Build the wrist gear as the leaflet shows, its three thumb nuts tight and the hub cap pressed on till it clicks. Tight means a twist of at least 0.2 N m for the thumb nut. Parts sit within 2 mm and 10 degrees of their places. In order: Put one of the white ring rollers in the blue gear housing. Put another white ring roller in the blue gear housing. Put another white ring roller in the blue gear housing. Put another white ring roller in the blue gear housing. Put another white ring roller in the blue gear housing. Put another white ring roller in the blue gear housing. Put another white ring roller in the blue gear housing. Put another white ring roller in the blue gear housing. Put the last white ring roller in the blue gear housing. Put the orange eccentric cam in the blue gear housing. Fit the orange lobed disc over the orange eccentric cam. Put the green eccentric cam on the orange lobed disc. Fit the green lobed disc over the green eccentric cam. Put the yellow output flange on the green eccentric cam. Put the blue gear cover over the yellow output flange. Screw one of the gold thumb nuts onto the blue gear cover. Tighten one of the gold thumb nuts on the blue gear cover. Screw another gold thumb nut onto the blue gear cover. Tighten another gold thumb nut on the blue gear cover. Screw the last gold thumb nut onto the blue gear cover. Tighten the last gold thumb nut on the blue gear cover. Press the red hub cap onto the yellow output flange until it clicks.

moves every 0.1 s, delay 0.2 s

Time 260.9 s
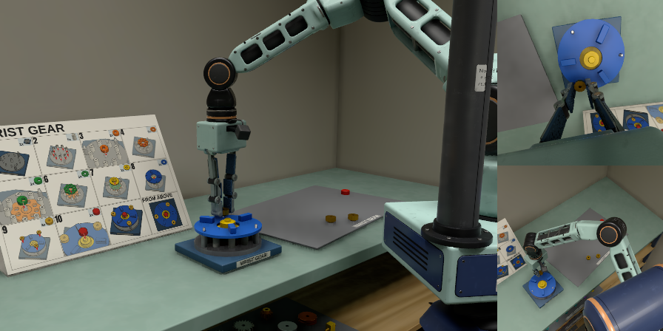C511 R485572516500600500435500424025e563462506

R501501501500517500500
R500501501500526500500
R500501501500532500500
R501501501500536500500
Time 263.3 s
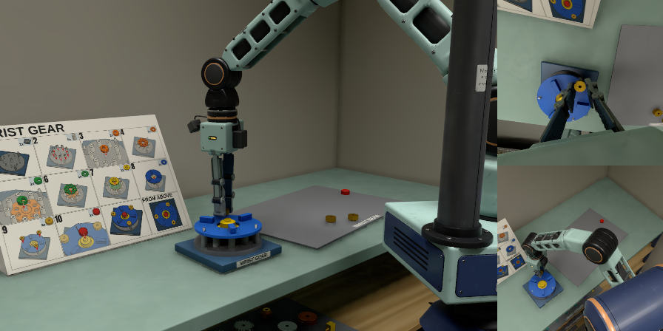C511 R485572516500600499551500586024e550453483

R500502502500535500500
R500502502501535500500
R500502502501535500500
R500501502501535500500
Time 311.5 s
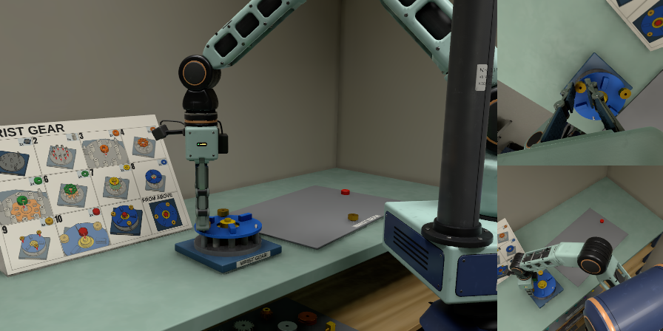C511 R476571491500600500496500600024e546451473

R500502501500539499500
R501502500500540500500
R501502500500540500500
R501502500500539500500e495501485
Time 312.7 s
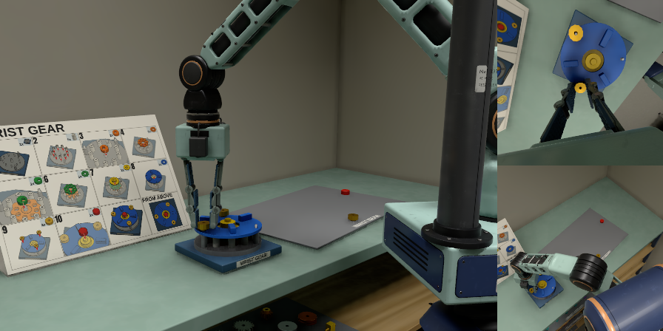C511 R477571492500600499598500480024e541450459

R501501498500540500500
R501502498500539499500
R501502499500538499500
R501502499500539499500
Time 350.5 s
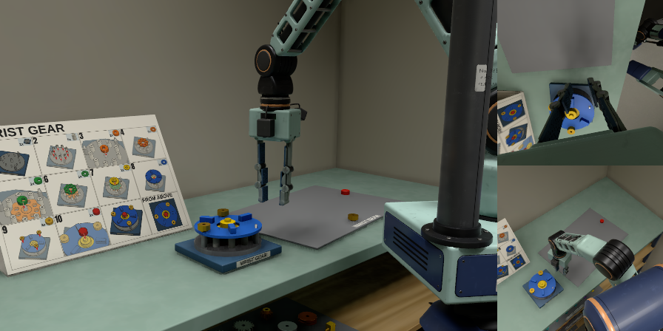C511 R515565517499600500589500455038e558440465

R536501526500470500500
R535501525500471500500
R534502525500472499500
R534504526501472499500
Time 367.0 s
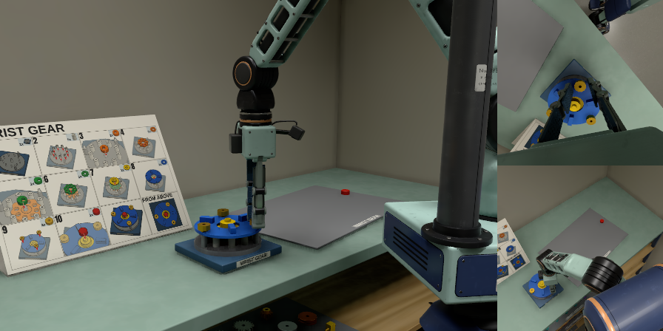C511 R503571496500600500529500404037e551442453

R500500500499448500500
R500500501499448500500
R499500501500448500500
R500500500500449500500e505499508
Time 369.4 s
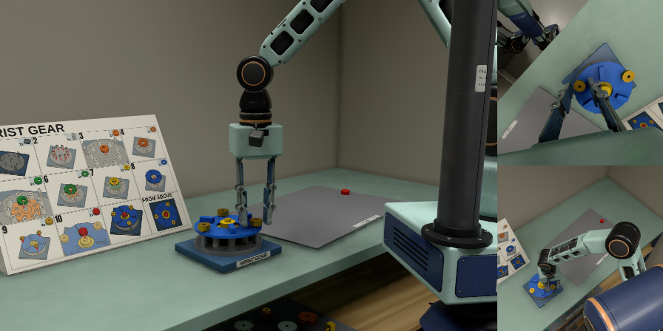C511 R502571497500600500407500464037e568444485

R500500500500456500500
R500500500499467500500
R500501499499481500500
R500500500500493501500
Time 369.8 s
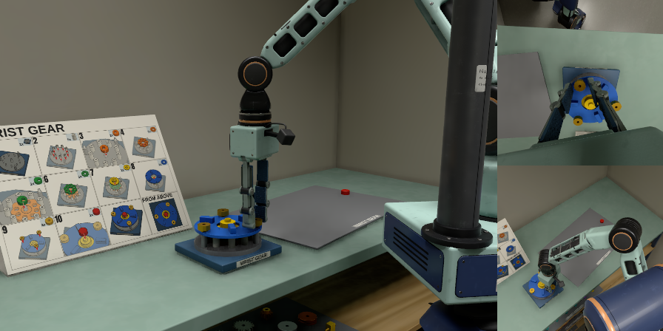C511 R502572497500600500456500410037e571447492

hold
hold
R500500500500501500484
hold
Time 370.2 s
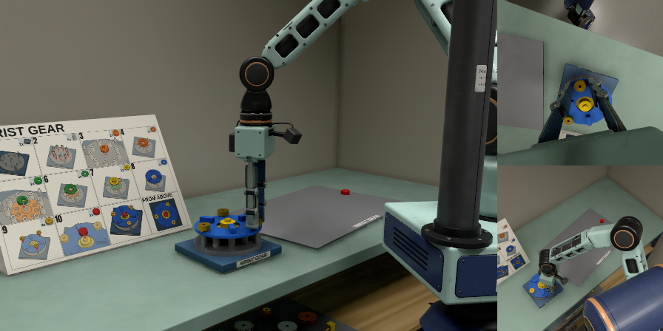C511 R503572496500600500473500404037e572447494

hold
hold
hold
R500500500500500500495
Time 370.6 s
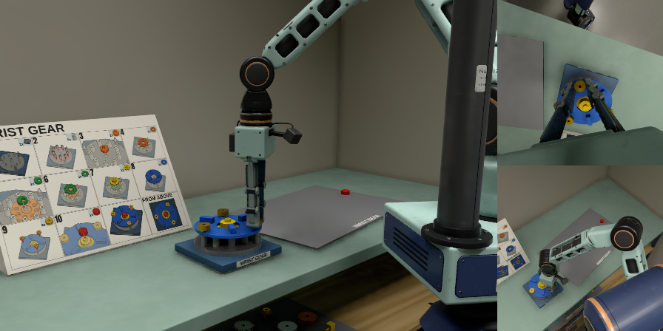C511 R503572496500600500472500404025e572447494

hold
hold
R500501500500508500500
R500501500500517500500
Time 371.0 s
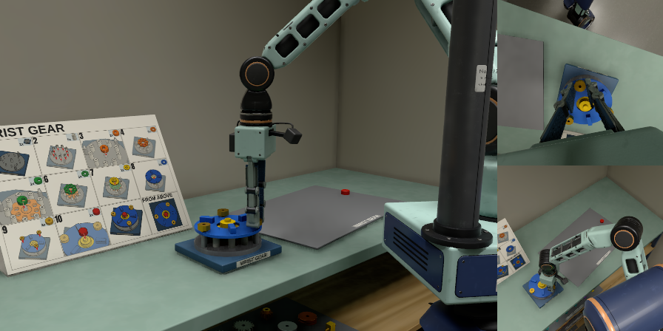C511 R503572496500600500472500404025e572447494

R500501499500527499500
R500501499500535499500
R500501499500539500500e492493485
R500501499500540500500
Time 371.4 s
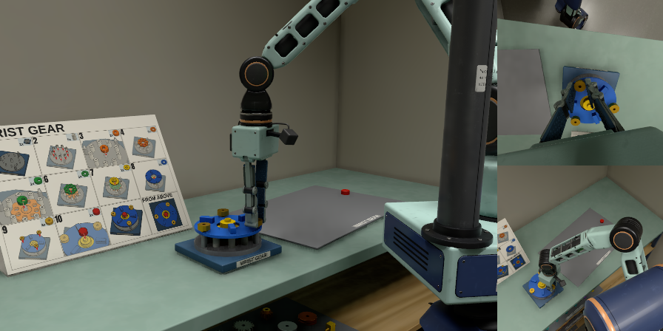C511 R503572497500600500444500417024e570446490

R500501500500540500500
R500502500500540500500
R500501500500538500500
R500501500500539500500
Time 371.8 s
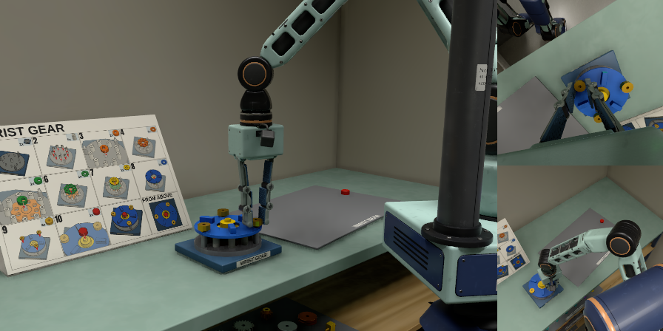C511 R503572497500600500406500465024e567443485

R500501500500540500500
R500501500500540500500
R499501500500539499500
R499501500500539499500
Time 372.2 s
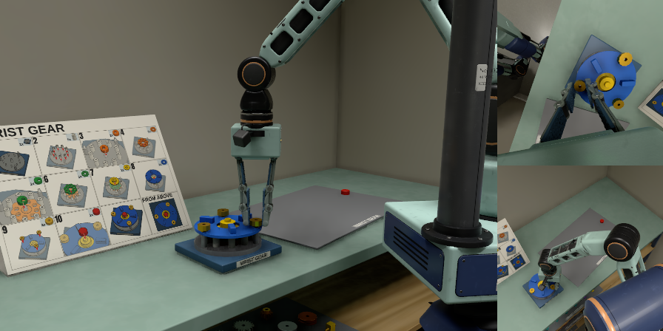C511 R503572497500600500403500524024e565442480

R499500500500538500500
R499500500500540500500
R498500500500540500500
R498500500500539500500
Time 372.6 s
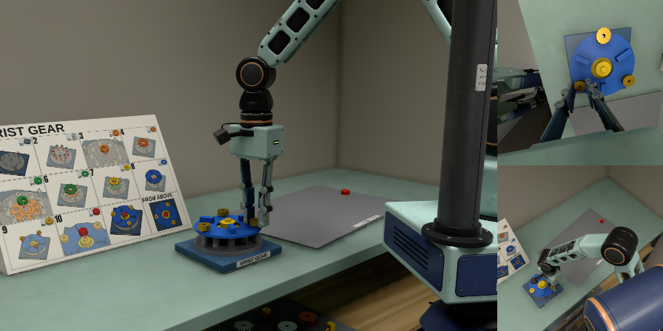C511 R503572497500600499434501575024e563441476

R498500500500539500500
R498500500500538500500
R498500500500539500500
R498500500500539500500
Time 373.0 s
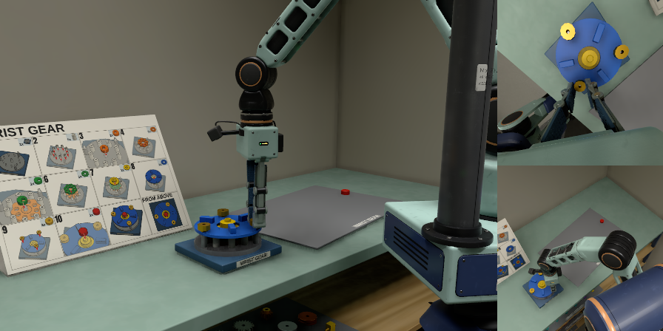C511 R503572497500600499480501598024e561441473

R498500501501539500500
R498500501501539500500
R498499501500539500500
R499499501500539501500e495500488
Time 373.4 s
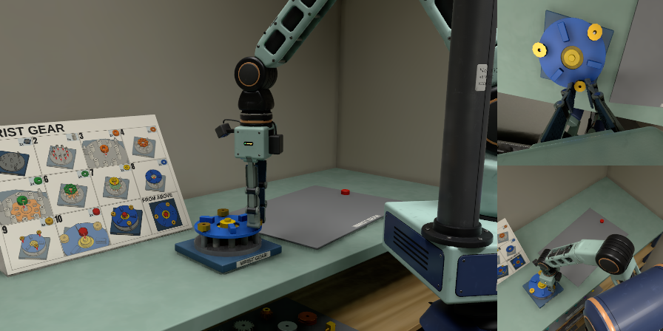C511 R503572496501600500539500592024e559441469

R499500501501540501500
R499500501501539500500
R499500501500539500500
R499500501501539500500
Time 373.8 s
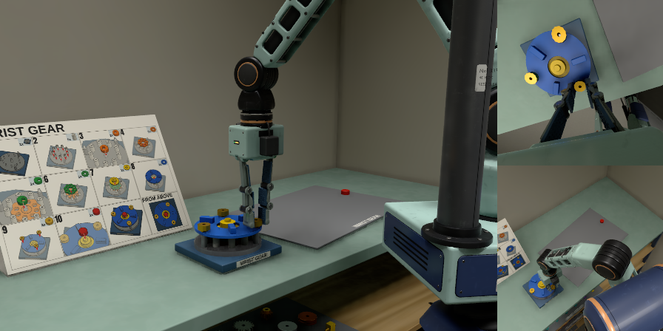C511 R503572496500600499585500553024e557440465

R499500501501539500500
R499500502500540500500
R499500501500539500500
R499500501501539500500
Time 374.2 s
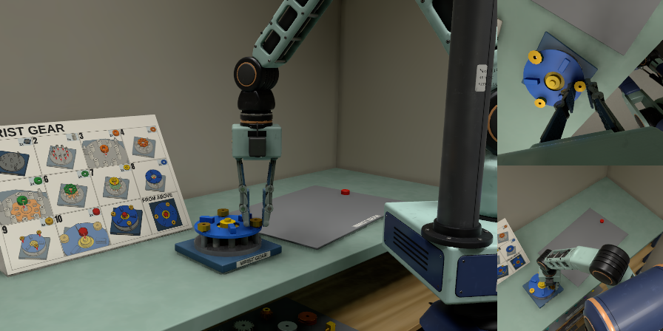C511 R503572496500600500600500496024e555441461

R500500501501540499500
R500500501500540500500
R500500501500540500500
R500500501500538499500
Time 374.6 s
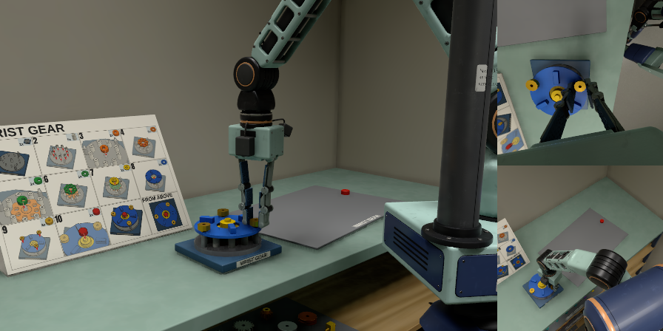C511 R503572496500600500580500440024e553441457

R500501501500538499500
R500501501500539500500
R500501501501539500500
R500501501500540499500
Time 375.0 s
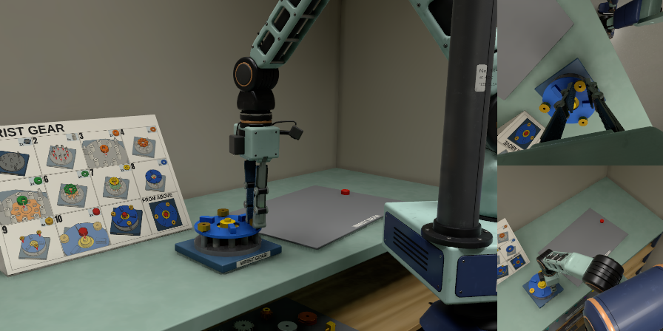C511 R503572496500600499525499403024e550442453

R501501501500539499500
R501501500501538500500
R501501500501530500500
R500501500500522499500
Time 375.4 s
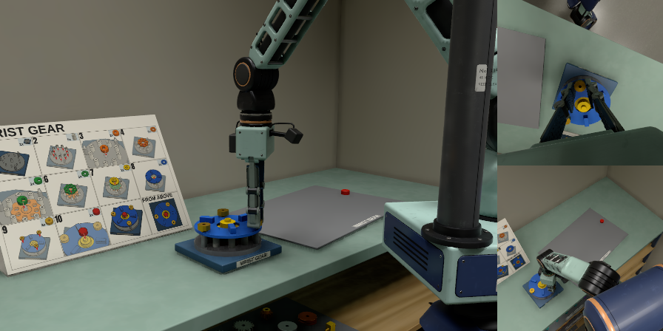C511 R503572496500600499472499404024e548444449

R500501500500512499500
hold
hold
hold
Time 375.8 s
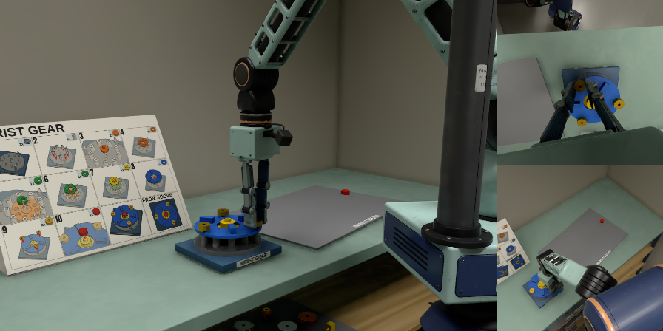C511 R503572497500600500441500419024e546445446

R500501500500500500514
R500501500500500500512
hold
hold
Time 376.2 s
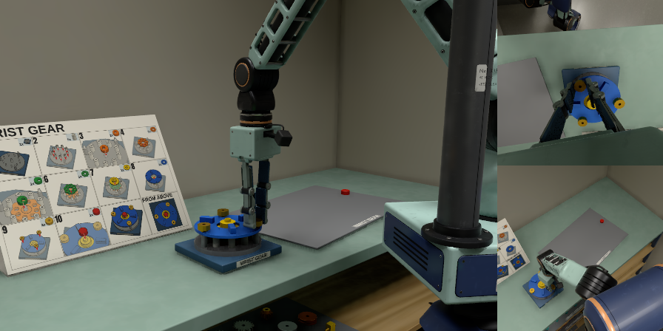C511 R503572497500600500440500420032e546445446

R500500499500499500500
R500499500500493500500
R501499500500484500500
R500500500500473500500
R500500500500464500500
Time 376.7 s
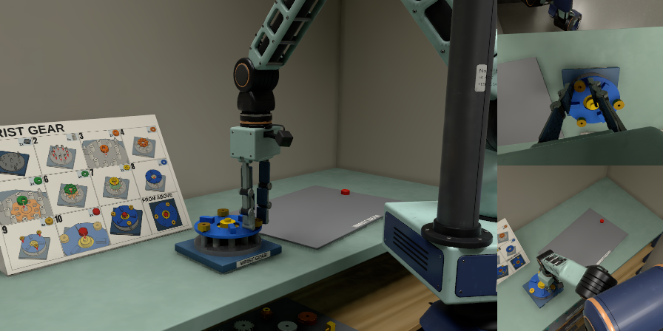C511 R503572496500600500444500417037e546444447

R499500501500455500500e506497509
R500500500500451500500
R500500500500449500500
R500499500500448501500
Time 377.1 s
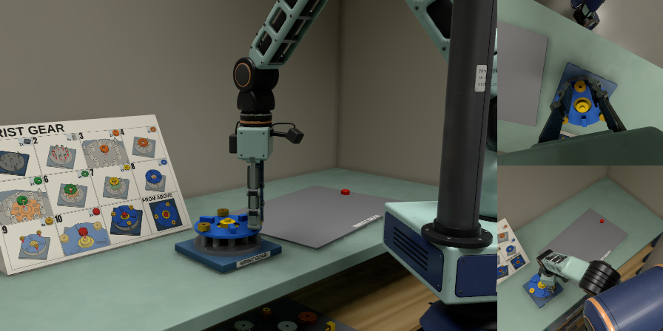C511 R503572497500600500495500400037e548443450

R499499500499449501500
R500500500500448500500
R500500501500448500500
R500500500500448500500
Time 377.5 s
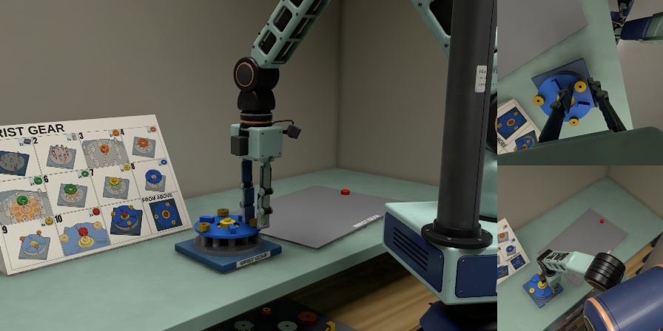C511 R503572496500600500567500426037e552442456

R499500500500448500500
R499500500500448500500
R500500500500448500500
R501500500500448500500
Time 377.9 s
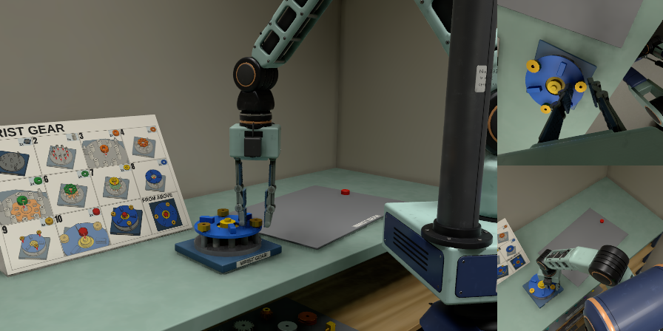C511 R503572497500600500600500496037e555441461

R500500500499448500500
R500500500499448500500
R500500500500448500500e504500509
R501500500500449500500
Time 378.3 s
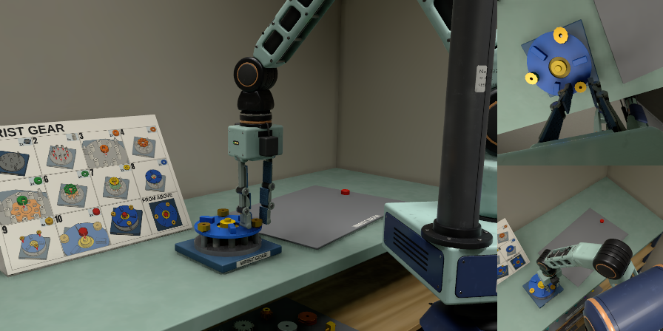C511 R502572497500600500573500568037e558441467

R501500500500449500500
R500501500500448500500
R500501500500448500500
R500500500500448500500
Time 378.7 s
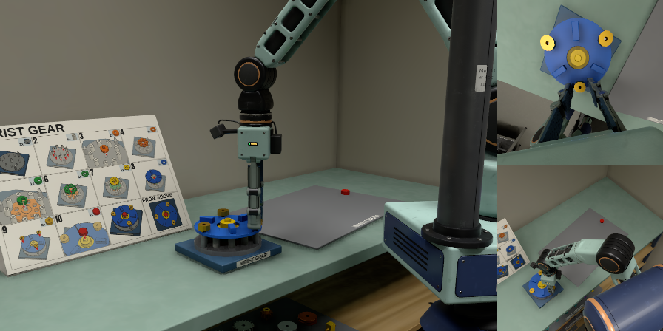C511 R503572497500600500502500600037e560441471

R500500500500448500500
R500500500500448500500
R500500500500448500500
R500500500499448500500
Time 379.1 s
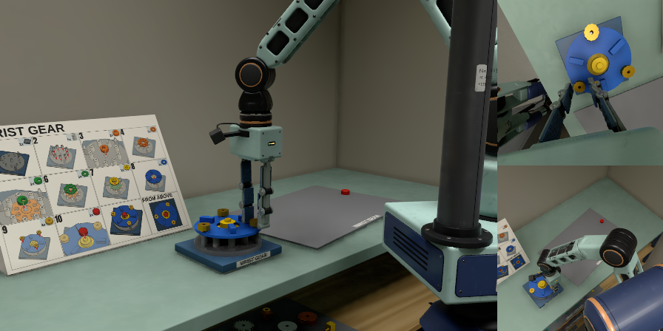C511 R503572497500600500430500572037e563442477

R500500500499448500500e506503512
R499500500500449500500
R500500499500449500500
R500500501500449500500
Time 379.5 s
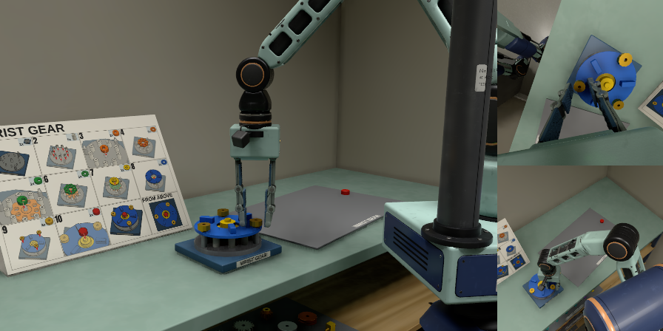C511 R502572497500600500400500499037e566443483

R501500501500448501500
R501500500499449501500
R501500500500458500500
R499500501500470500500
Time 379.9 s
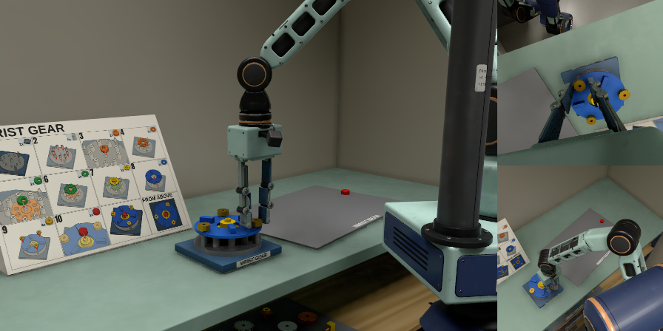C511 R502572497500600500430500428037e569445489

R500500500500484500500
R500500501500495500500
hold
hold
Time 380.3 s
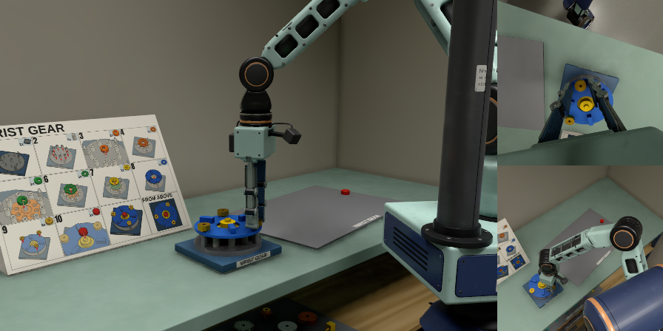C511 R503572497500600500471500404037e572447494

R500500500500500500485
hold
hold
hold
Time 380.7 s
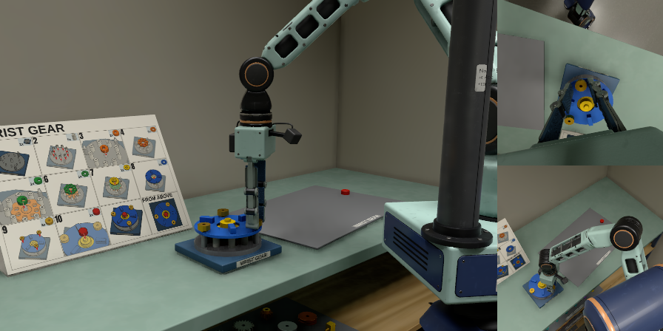C511 R503572497500600500472500404029e571447494

hold
R501500501500501500495
hold
hold
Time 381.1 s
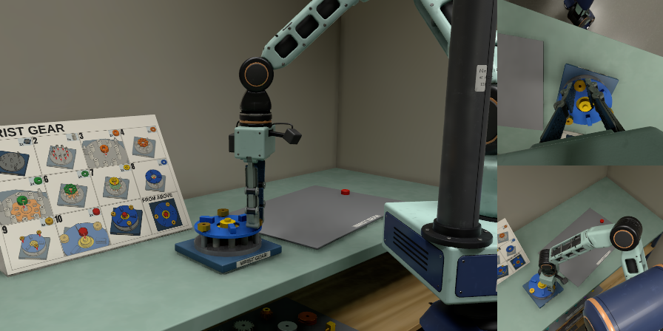C511 R502572496500600500472500404025e571447494

R501500501500508500500
R501501501500517500500
R501501501500527500500
R501501501500535499500
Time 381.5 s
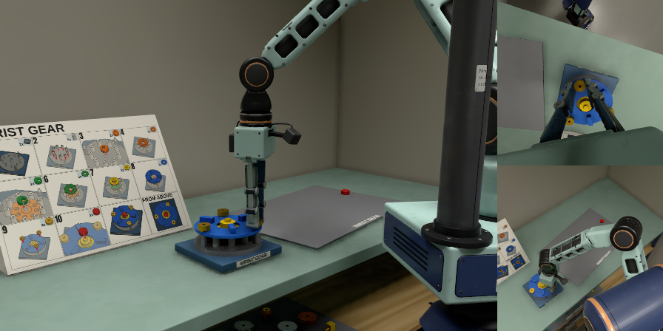C511 R502572497500600500467500406025e571447493

R500501501500538499500
R500501501500540500500
R500501501501539500500
R500501500501540499500
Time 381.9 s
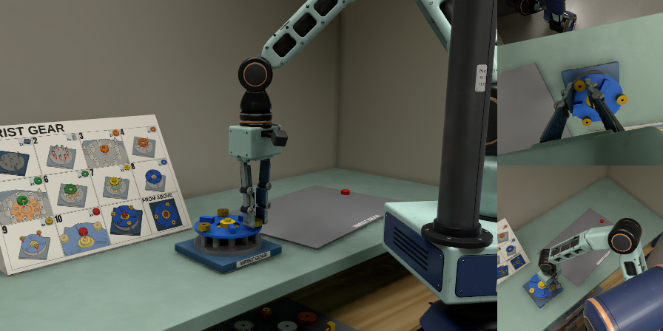C511 R503572497500600499427499432025e569445489

R500501500500540499500
R500501500500540500500
R500501500500539500500
R499501500500538500500
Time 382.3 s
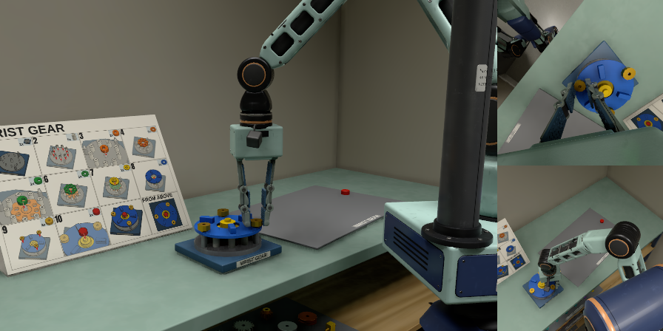C511 R503572497500600499401500486025e567443484

R499501500500539500500e492497486
R499501500500539499500
R499500500501540499500
R499500500501540500500
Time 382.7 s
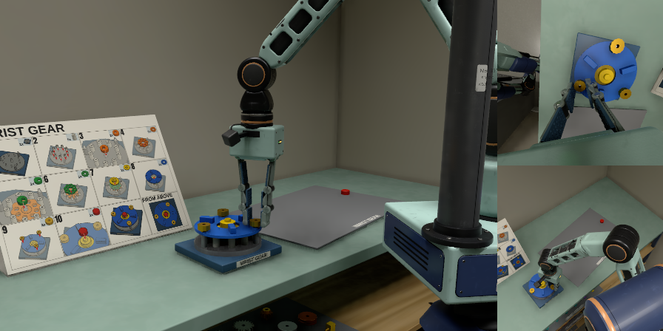C511 R503572497500600499414500551025e564442478

R498500500500539500500
R498500500500539500500
R498500500500540500500
R498500500500539501500
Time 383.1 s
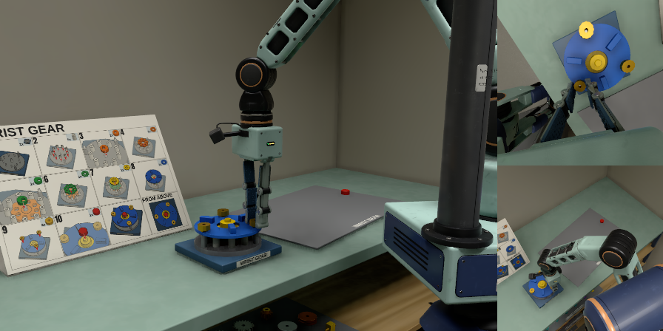C511 R503572497501600500452501587025e562441475

R498500500501539501500
R498500500501539500500
R498500501500540500500
R498499501500539500500
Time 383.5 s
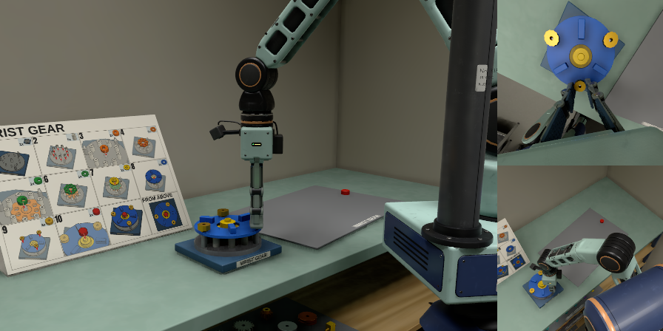C511 R503572496500600500517500598025e560441470

R498499501501539500500
R498499501501539500500
R499499502501539501500
R499499502501540501500
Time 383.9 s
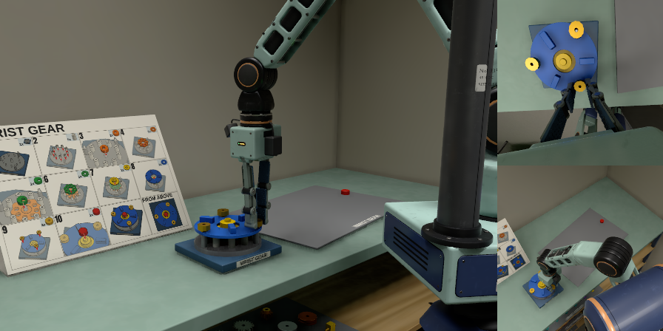C511 R503572496501600499565500576025e558441467

R499499502501540500500
R499499502500540500500
R499499502500539500500
R500499501501538500500
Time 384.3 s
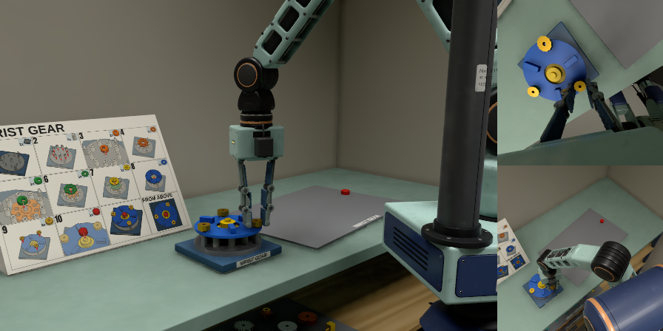C511 R503572496500600499597500526025e556441464

R500499501501539500500
R500500501501540500500
R500500502501540500500e493502487
R500500502500540500500
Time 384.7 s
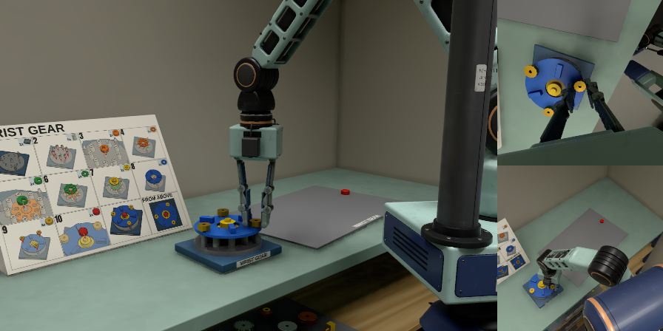C511 R503572496500600499592500460025e554441459

R500500502500539499500
R501500501501539499500
R501500501501539499500
R501500501500539500500
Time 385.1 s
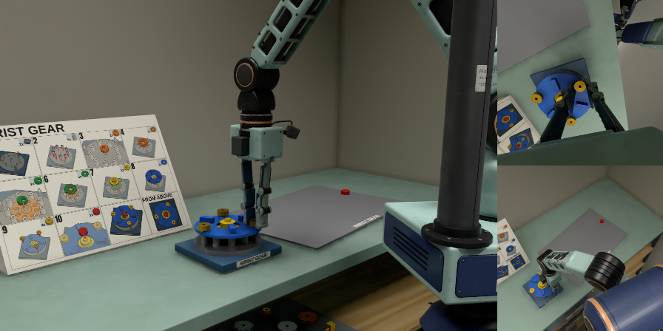C511 R503572496500600499558499419025e551442455

R501500501500539500500
R501500501500539499500
R501500501500540499500
R501500501500538499500
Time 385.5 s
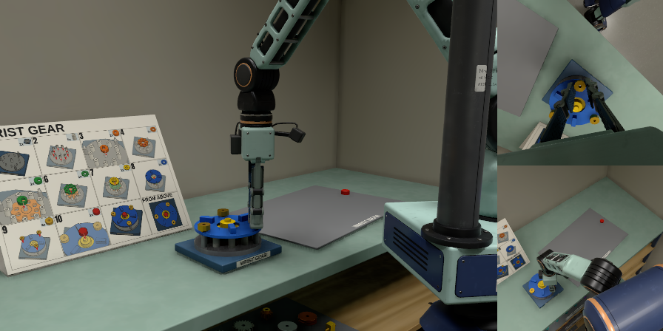C511 R503572496499600499503499400025e549443451

R501500500501531500500
R501500500501522500500
R501500500500512499500
hold
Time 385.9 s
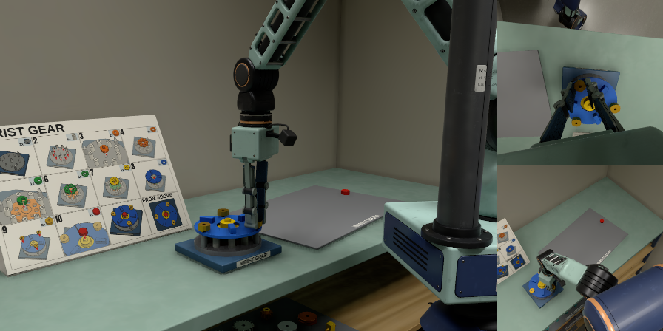C511 R503572497500600500450499414025e547444447

hold
hold
hold
hold
hold
